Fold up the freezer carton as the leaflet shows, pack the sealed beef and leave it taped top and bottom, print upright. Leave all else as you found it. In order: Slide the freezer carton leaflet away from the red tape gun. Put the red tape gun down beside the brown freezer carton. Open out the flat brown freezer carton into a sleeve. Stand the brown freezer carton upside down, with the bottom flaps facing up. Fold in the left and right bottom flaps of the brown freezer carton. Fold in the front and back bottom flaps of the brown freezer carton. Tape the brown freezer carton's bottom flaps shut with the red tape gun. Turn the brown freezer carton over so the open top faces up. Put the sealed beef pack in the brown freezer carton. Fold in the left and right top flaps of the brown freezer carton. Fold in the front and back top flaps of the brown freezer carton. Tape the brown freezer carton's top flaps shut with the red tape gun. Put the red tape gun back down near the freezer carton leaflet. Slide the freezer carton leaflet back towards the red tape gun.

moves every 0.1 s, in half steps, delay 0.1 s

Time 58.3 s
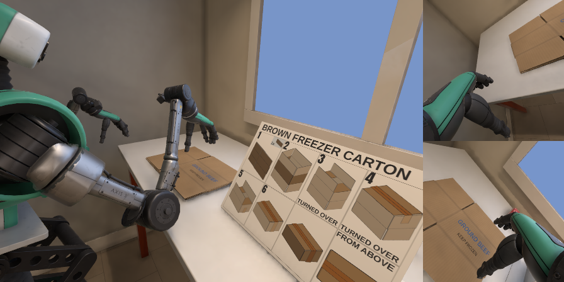C520 R487573432500600500563500578096t515488623i521606624m504606625r487607622l472604602e464589360 L391582477500600500437500422096t515512623i521394624m504394625r487393622l472396602e324599445

hold
R498494499 L500496500
R498484499e498486499 L498486499e497486500
R498472499e495470493 L498472499e493470497
R498460499501500498500e492456491 L498460499501500498500e489454491
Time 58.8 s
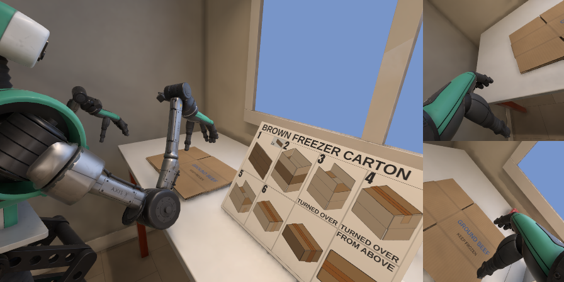C520 R487570432500600500563500578096t515488623i521606624m504606625r487607622l472604602e464586360 L391579477500600500437500422096t515512623i521394624m504394625r487393622l472396602e324597445

R497454497e492450491 L500454497e491450492
R498446499e494444495 L498446499e497446497
R500444500e495442496 L500444500e500444500
R502450501e492446494 L500450500e495448496
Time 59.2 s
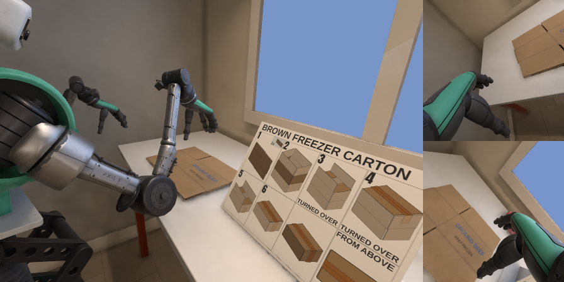C520 R487559432500600500563499578096t515488623i521606624m504606625r487607622l472604602e463574359 L390568477501600500437501422096t515512623i521394624m504394625r487393622l472396602e323585445

R500456500e492450491 L500456500e493450492
R500458500e492452491 L500458500e492452491
R500456500e493452492 L500456500e493452492
R500458500e492452491 L500458500e491452492
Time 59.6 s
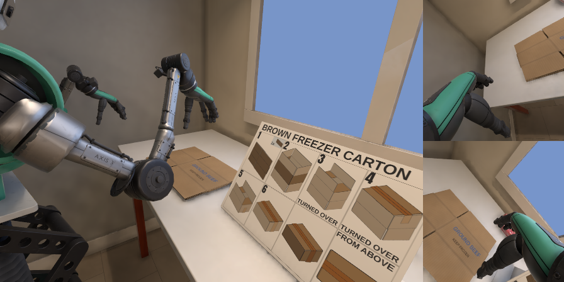C520 R487549432500600500563499578096t515488623i521606624m504606625r487607622l472604602e461564358 L391559477501600500437501422096t515512623i521394624m504394625r487393622l472396602e322575443

R500458500e492452491 L500458500e491452492
R500458500e493452492 L500458500e493452492
R500458500e495452493 L500456500e495452493
R500458500e495452493 L500456500e494452495
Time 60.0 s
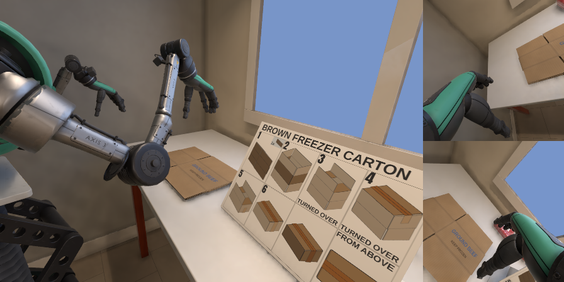C520 R487541432500600500563500578096t515488623i521606624m504606625r487607622l472604602e460554357 L391550477501600500437500422096t515512623i521394624m504394625r487393622l472396602e321565442

R500458500e495454493 L500458500e494452495
R500460500e494454495 L500460500e495454493
R500460500e494454495 L500460500e495454493
R500458500e494454495 L500458500e495452496
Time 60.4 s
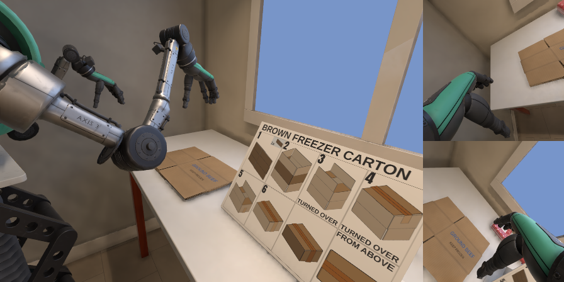C520 R487532432500600500563500578096t515488623i521606624m504606625r487607622l472604602e459544356 L391541477501600500437500422096t515512623i521394624m504394625r487393622l472396602e320555441

R500460500e495454496 L500460500e495452496
R500462500e495456496 L500462500e495454496
R500466500e495458493 L500466500e494458495
R500474500e493464492 L500474500e492462491
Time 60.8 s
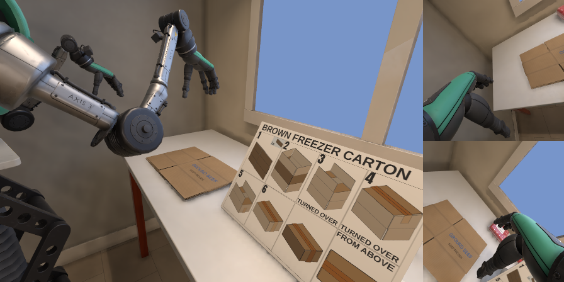C520 R487524432500600500563500578096t515488623i521606624m504606625r487607622l472604602e458535355 L391534477501600500437500422096t515512623i521394624m504394625r487393622l472396602e319546440

R501488498499500502500e495478493 L500486500499500502500e492476494
hold
hold
hold
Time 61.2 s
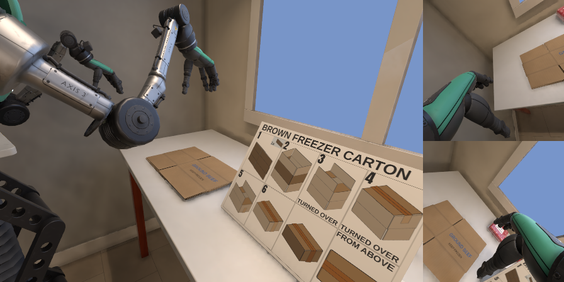C520 R487523432500600500563501578096t515488623i521606624m504606625r487607622l472604602e457532354 L391532477500600499437499422096t515512623i521394624m504394625r487393622l472396602e318543439

hold
hold
R500496500 E498509
E494532
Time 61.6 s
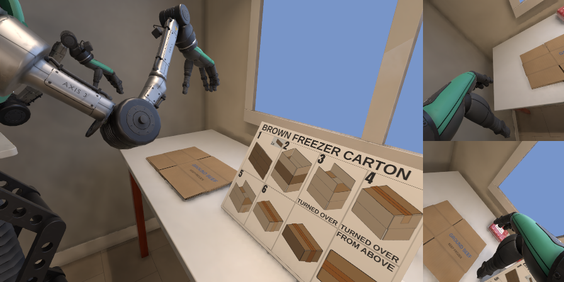C520 R487523432500600500563500578096t515488623i521606624m504606625r487607622l472604602e457532354 L391532477500600499437500422096t515512623i521394624m504394625r487393622l472396602e318543440

E488561
E483581
E483580
E488557
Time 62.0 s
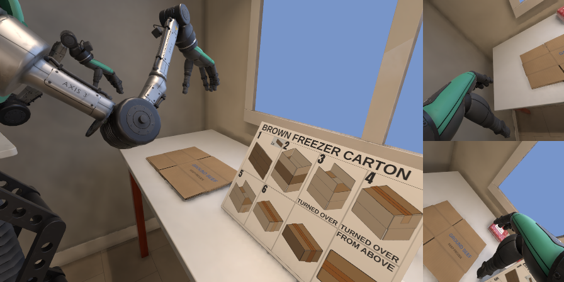C520 R487523432500600500563500578096t515488623i521606624m504606625r487607622l472604602e457532354 L391532477500600499437499422096t515512623i521394624m504394625r487393622l472396602e318543440

hold
hold
hold
hold
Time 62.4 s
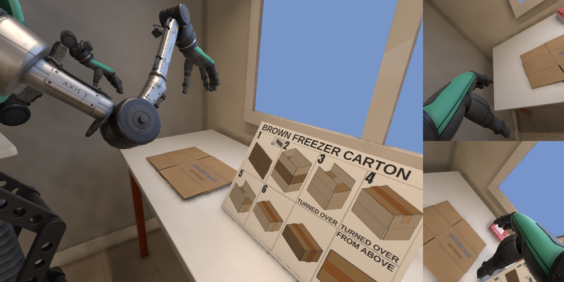C520 R487523432500600500563500578096t515488623i521606624m504606625r487607622l472604602e457532354 L391532477500600499437499422096t515512623i521394624m504394625r487393622l472396602e318543440

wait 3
B504498495
B512494485
B522490473
B529487464
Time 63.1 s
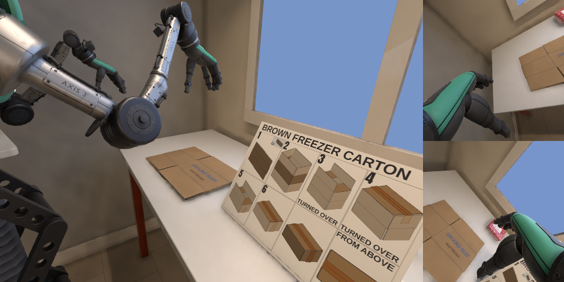C520 R493522429500600500566500575096t515488623i521606624m504606625r487607622l472604602e462532352 L398531477501600500434500425096t515512623i521394624m504394625r487393622l472396602e326543443

B533485459
B534483458
B532484460
B527487466
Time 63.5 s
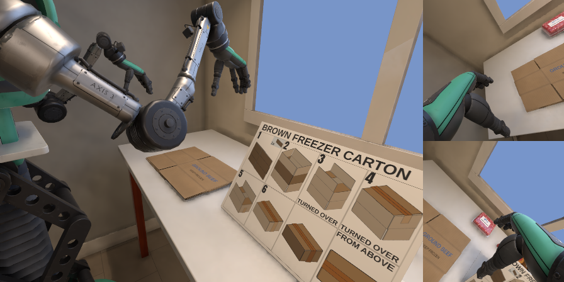C520 R517523420499600500574501567096t515488623i521606624m504606625r487607622l472604602e474532347 L428532479500600499426499433096t515512623i521394624m504394625r487393622l472396602e350543453

B519492475
B510496487
hold
hold
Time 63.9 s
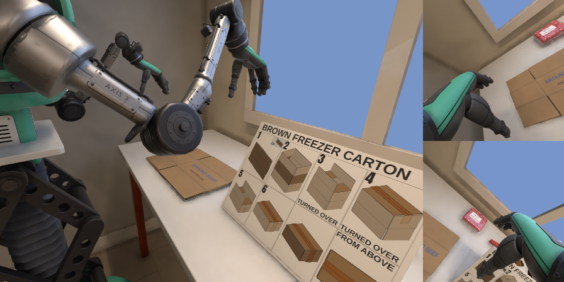C520 R524523416499600500577501564096t515488623i521606624m504606625r487607622l472604602e478532345 L439532479499600499423499436096t515512623i521394624m504394625r487393622l472396602e360543457

hold
hold
hold
hold
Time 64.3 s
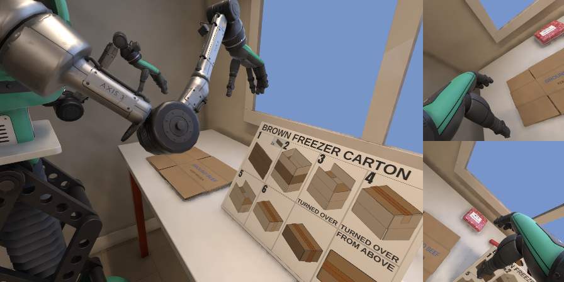C520 R524523416500600500577500564096t515488623i521606624m504606625r487607622l472604602e478532345 L438532479500600500423500436096t515512623i521394624m504394625r487393622l472396602e359543457

hold
hold
hold
hold
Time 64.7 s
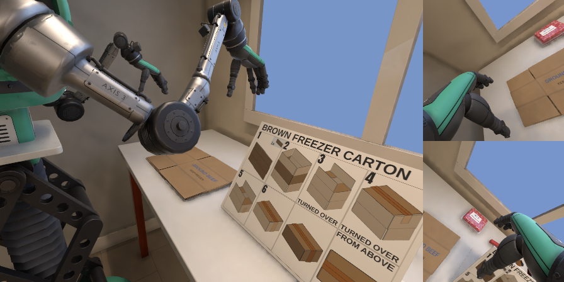C520 R523523416500600500577500564096t515488623i521606624m504606625r487607622l472604602e478532345 L438532479500600499423500436096t515512623i521394624m504394625r487393622l472396602e359543457

R533508464496504505500t500504501i500496501m500496500r500496500l500497502
R564518429491506511500t500510501i500490501m500490500r500490500l500493504
R582522409489508515500t500510501i500488501m500488500r500488500l500491504
R582520409491508516500t500512500i500488500m500488500r500488500l501491504
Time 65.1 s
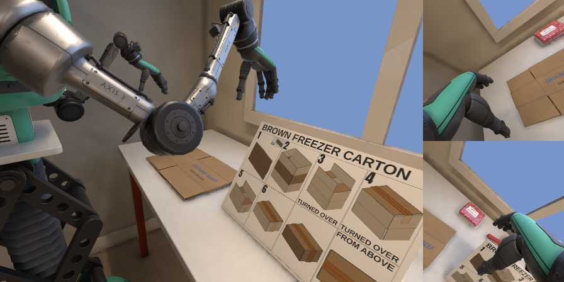C520 R533526404493600495579508561084t515497624i521596626m504597625r488597622l472598606e481530340 L438532479500600499423500436096t515512623i521394624m504394625r487393622l472396602e359543457

R579520410490508513500t500512500i500489500m500488500r500488500l501492503
R577520411490508513500t500512500i500489500m500488500r500488500l500491502
R577520411490508513500t500504500i500499500m500499500r500494500
R577520409490508513500t501516499i500493500m500496500r500495500l500494500
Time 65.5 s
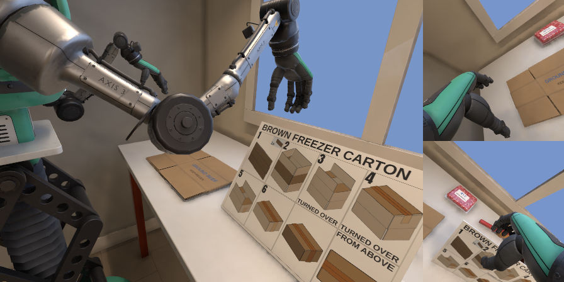C520 R549530385482598489581521555059t515509624i521584626m504584625r488583622l472586609e486525333 L438532479500600499423500436096t515512623i521394624m504394625r487393622l472396602e359543457

R577522409488508512500t500503500i500497500m500496500
R572520415489508511500t500509499i500494499m500495499
R547514446493506506500t499496500i500499500m500497500
Rm500499500
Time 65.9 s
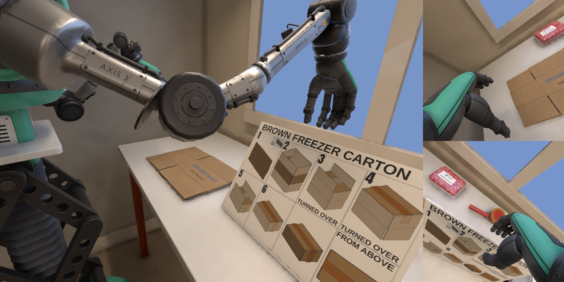C520 R563534368473595484581531549047t515517624i521579625m504581625r488581622l473583609e491518329 L438532478500600500423500436096t515512623i521394624m504394625r487393622l472396602e359543457

Ri500501500
hold
hold
hold
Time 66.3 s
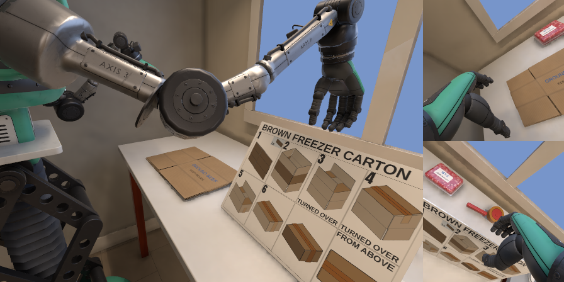C520 R562534368474595484581531549052t515513624i521580625m504580625r488581622l473583609e491518329 L438532479500600499423500436096t515512623i521394624m504394625r487393622l472396602e359543457

R502526501t500505500i500495500m500495500r500495500l500494500
R502552501
R500566500t500505500i500495500m500495500r500495500l500494500
R498560499t500504500i500497500m500497500r500496500
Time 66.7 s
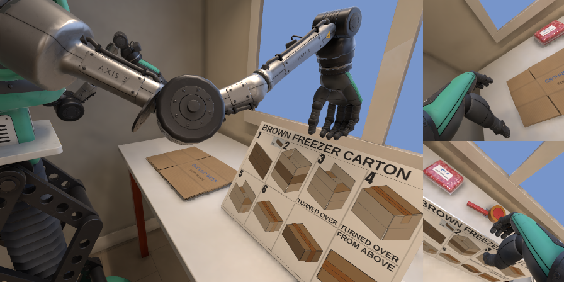C520 R563543369474595484581531549042t515518624i521575625m504575625r488576622l473577609e489521328 L438532479500600499423499436096t515512623i521394624m504394625r487393622l472396602e359543457

R498538499t501507499i500496500
R500514500t500501500i500499500
Rt500505500i500497500m500498500
R499500502t500498500i500501500m500499500
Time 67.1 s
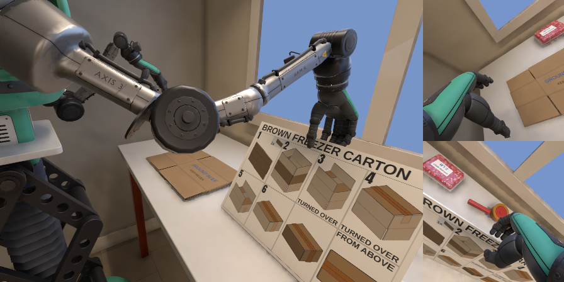C520 R563548368474595484581531549036t515522624i521572625m504573625r488574622l473576609e487524327 L438532479500600499423500436096t515512623i521394624m504394625r487393622l472396602e359543457

Rt500499500
hold
Rt500504500i500496500m500495500r500495500l500494500
Rt500504500
Ri500496500m500495500r500495500l500495500
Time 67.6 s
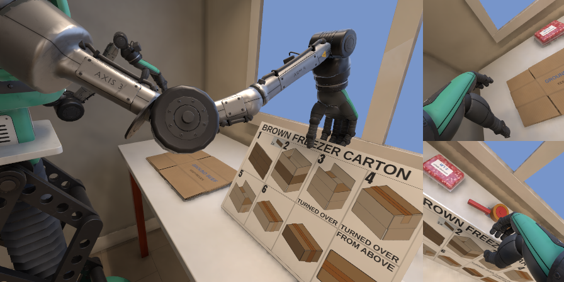C520 R563548369474595484581531549032t515523624i521571625m504570625r488571622l472573609e487524327 L438532479500600499423500436096t515512623i521394624m504394625r487393622l472396602e359543457

Rt500503500i500496500m500495500r500495500l500495500
Ri500496500m500495500r500495500l500495500
Rt500503500i500496500m500495500r500495500l500495500
Rt500503500i500495500m500495500r500495500l500495500
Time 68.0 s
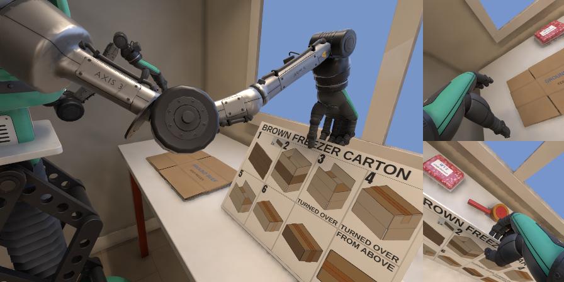C520 R563548369474595484581531549023t515527624i521566625m504564625r488565622l472566609e487524327 L438532479500600499423500436096t515512623i521394624m504394625r487393622l472396602e359543457

Rt500503500i500496500m500495500r500495500l500495500
Rt500503500i500495500m500495500r500495500l500496500
Rt500504500i500495500m500495500r500494500l500495500
Rt500504500i500495500m500495500r500494500l500495500
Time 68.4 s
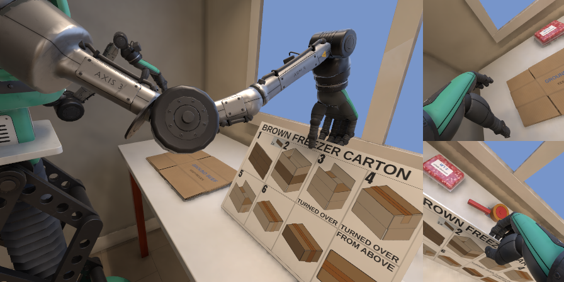C520 R563548369474595484581531549014t515530624i521560625m504558625r488558622l472561609e487524327 L438532479500600499423500436096t515512623i521394624m504394625r487393622l472396602e359543457

Rt500504500i500495500m500495500r500494500l500495500
Rt500504500i500495500m500495500r500495500l500495500
Rt499504500i500495500r500500499
Rt499504500i500495500
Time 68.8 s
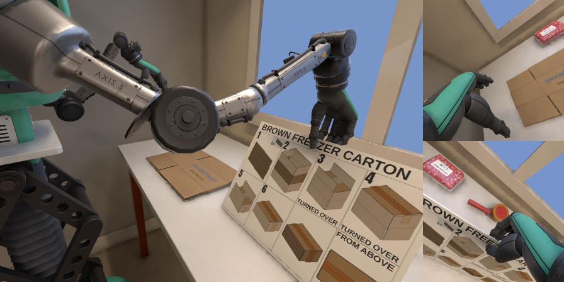C520 R563548369474595484581531549003t516535624i521554626m504552626r487552622l472554609e487524327 L438532479500600499423499436096t515512623i521394624m504394625r487393622l472396602e359543457

Rt500503499i500498499m500499499r500499499
Rt501510496i500495497m500497498r500499500l501499500
Rt502517493i499492495m500495497l501498500
Rt502519493i499492495m500495497r500498499
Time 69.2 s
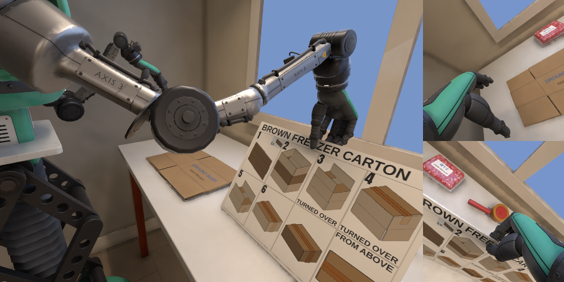C520 R563548369474595484581531549000t515536624i521550625m504551625r487552621l472554609e487524327 L438532479500600499423499436096t515512623i521394624m504394625r487393622l472396602e359543457

Rm501494497l501497499
hold
Rm501493497r501498499
hold
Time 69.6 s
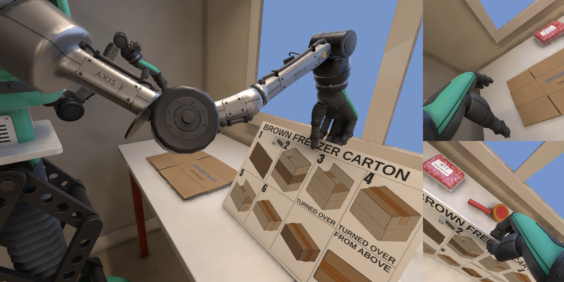C520 R563548369474595484581531549000t515538623i520551625m505551625r487552621l472553609e487524327 L438532479500600499423499436096t515512623i521394624m504394625r487393622l472396602e359543457

hold
hold
R500496500
hold
hold
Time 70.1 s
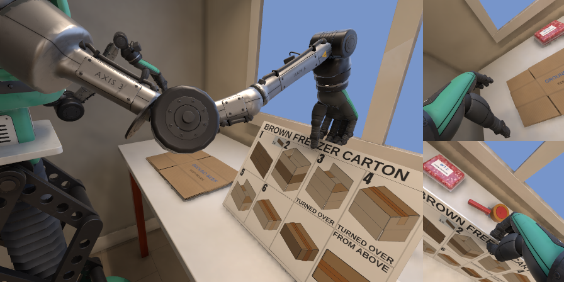C520 R563547369474595484581531549000t515538623i520551625m505551625r488552621l472552609e487523327 L438532479500600499423499436096t515512623i521394624m504394625r487393622l472396602e359543457

hold
R492492484500514500500
R483488467500530500500
R478492458500538500500
R479496457500538500500
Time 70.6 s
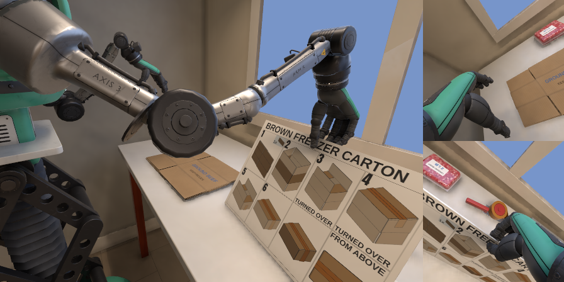C520 R561546365472595488587531538000t515538623i520551625m505551625r488552621l472552609e485527323 L438532479500600499423499436096t515512623i521394624m504394625r487393622l472396602e359543457

R479498457500538500500
R479496457498538499500
R484498456499536502500
R490498452499536502500
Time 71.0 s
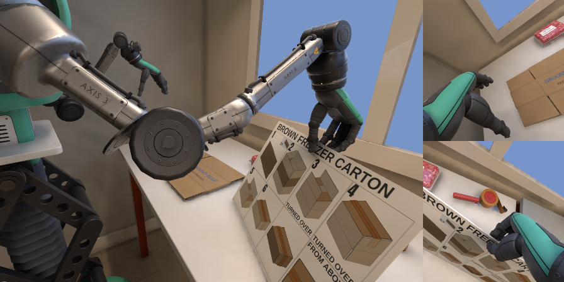C520 R556546356470595496594530514000t515538623i520551625m505551625r488552621l472552609e481531318 L438532479500600499423499436096t515512623i521394624m504394625r487393622l472396602e359543457

R498498449499538502500
R500498448498538499500
R500498448498536499500
R500498448499536502500t502516494i500492497
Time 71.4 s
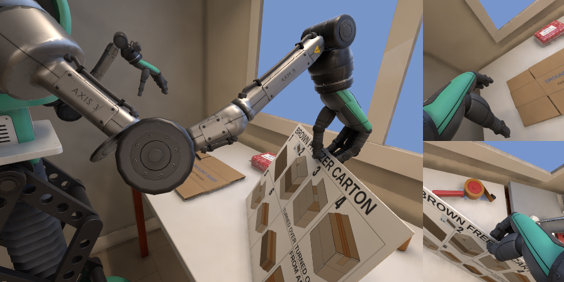C520 R556546346470595504595530489000t515538623i520551625m505551625r488552621l472552609e479533315 L438532479500600499423499436096t515512623i521394624m504394625r487393622l472396602e359543457

R503498447499538502500
R506498448500538500500
R509500447498536499500
R511498448498536499500
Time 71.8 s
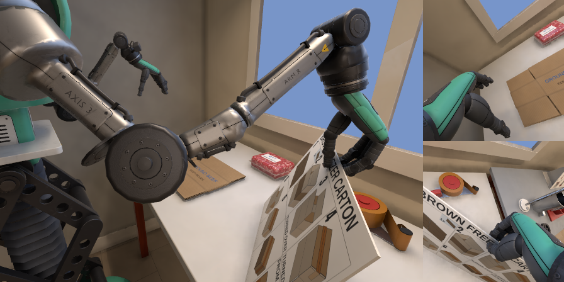C520 R557546336472595513588531464000t516538623i521551625m505551625r488552621l472552609e479533312 L438532479500600499423499436096t515512623i521394624m504394625r487393622l472396602e359543457

R511500448499536502500
R514498447500538500500
R520498441498538499500
R525498437498538499500
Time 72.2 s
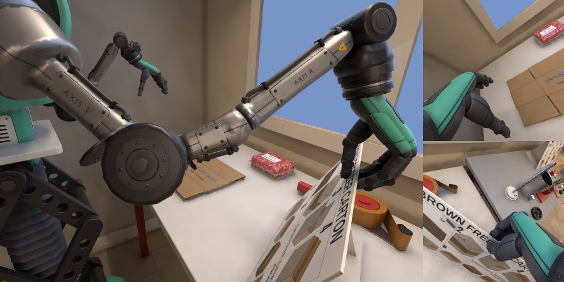C520 R559546325476595520576531442000t516538623i521551625m505551625r488552621l472552609e479531311 L438532479500600499423500436096t515512623i521394624m504394625r487393622l472396602e359543457

R529498432500536500500
R531500431500536500500
R531504437498534499500
R527508446498528499500
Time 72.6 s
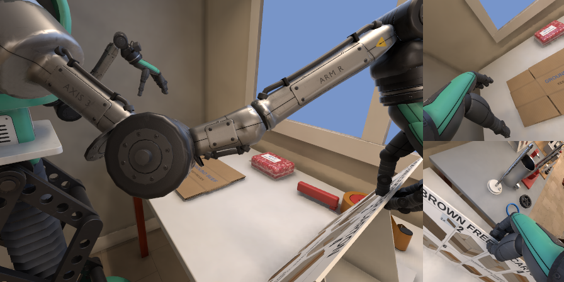C520 R566547311481595525558532425000t516538623i521551625m505551625r488551621l472552609e483526309 L438532479500600500423500436096t515512623i521394624m504394625r487393622l472396602e359543457

R518504468498518499500
hold
R500498500
hold
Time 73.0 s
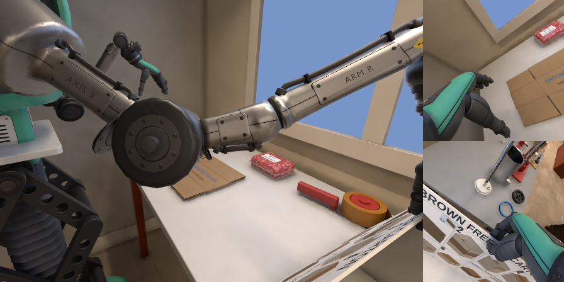C520 R569548305484595527550531419000t516538623i521551625m505551625r488551621l472552609e484524309 L438532478500600500423500436096t515512623i521394624m504394625r487393622l472396602e359543457

hold
hold
R498500499i499493497m500493496
hold
hold
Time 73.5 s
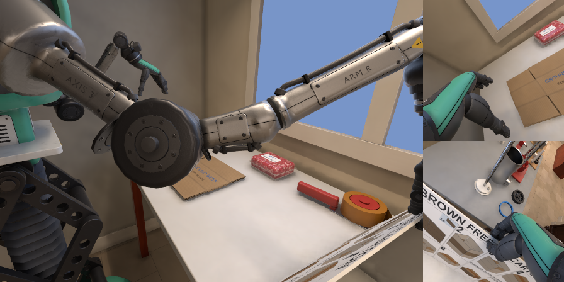C520 R569548305484595526550531419000t516538623i521552625m504551625r488551621l472552609e484525309 L438532479500600500423500436096t515512623i521394624m504394625r487393622l472396602e359543457

hold
Rt501508498i500496499m500496499r500499500l500499500
R499496502t501500500i501500500m501500500r500499500l501500500
R500492500t500499500i500501500m500501500r500501500l500501500
R500484500t500499499i500502499m500502499r500502500l500502500
R501448503500498500500t500499499i499502499m500502499r500503500l500503500
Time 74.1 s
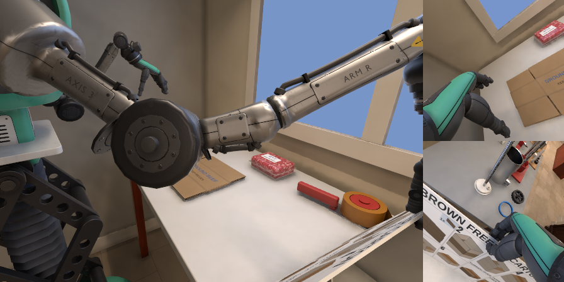C520 R569546305484595526550531419002t516536624i522554625m504552626r488552621l472553609e484524309 L438532479500600500423499436096t515512623i521394624m504394625r487393622l472396602e359543457

R502416512500494500500t500497500i500503500m500503500r500503500l500503500
R505418539499476493500t499491501i500511500m500510500r500511500l500512500
R510444569495456485500t499486501i500515501m500513500r500511500l499516500
R514468591495442481500t499482501i500518501m500515500r500514500l500515501
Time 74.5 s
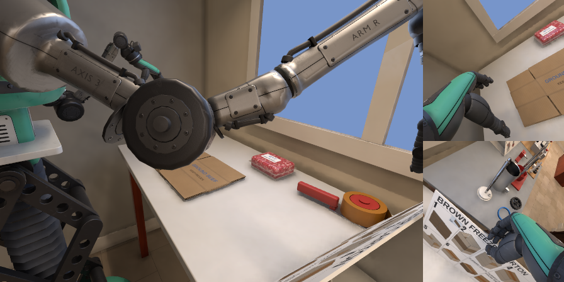C520 R570532313485596522564526428019t515528624i521564625m504562625r488562621l472565609e487520311 L438532479500600500423500436096t515512623i521394624m504394625r487393622l472396602e359543457

R514478595495440481500t500486500i500514500m500514500r500515501l499515500
R514482595497440481500t500493500m500511500l500511500
R514482595498440480500r500508500
R514482595498438480500
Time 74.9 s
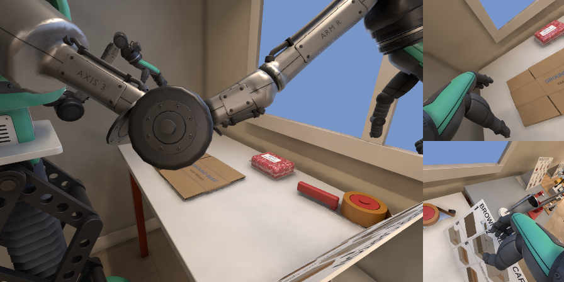C520 R574528332491599513591514461046t515516624i522577625m505577625r488577622l472580610e487522315 L438532479500600500423499436096t515512623i521394624m504394625r487393622l472396602e359543457

R514484595496438479500
R514482595496438479500
R514484595498438480500
R515482593498440480500
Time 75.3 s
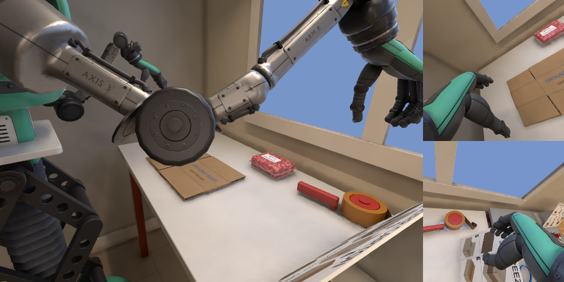C520 R577524351501600508600499504047t515516624i522578625m505577625r488579621l472581610e487523319 L438532479500600500423500436096t515512623i521394624m504394625r487393622l472396602e359543457

R515484593498440480500
R515484593498438480500
R514486586498442480500
R510490554499464487500
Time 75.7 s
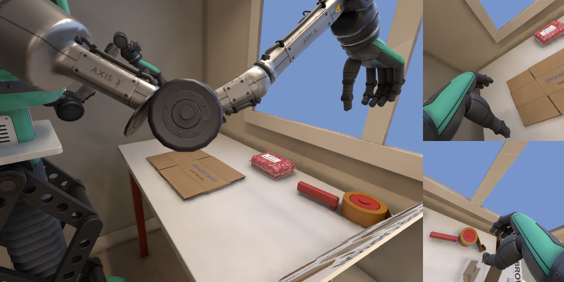C520 R581521370511599507588487545047t515516624i522578625m505577625r488579621l472581610e490520324 L438532479500600500423500436096t515512623i521394624m504394625r487393622l472396602e359543457

R504496521500486494500
hold
hold
hold
